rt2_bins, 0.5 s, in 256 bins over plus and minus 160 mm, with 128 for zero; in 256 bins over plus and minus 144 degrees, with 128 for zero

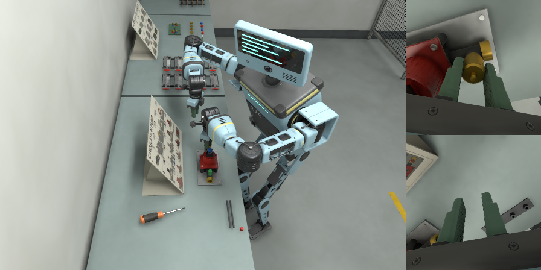R 348 -264 121, 0 0 -100, -82 -57 0, 23. L 386 -58 77, 0 0 -100, -83 -56 0, 27. Base. Camera 1012 868 1260, -38 -60 -70, -86 50 4

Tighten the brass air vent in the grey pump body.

0 128 128 128 128 128 128 201 127 128 128 128 128 107 158 128 128 128
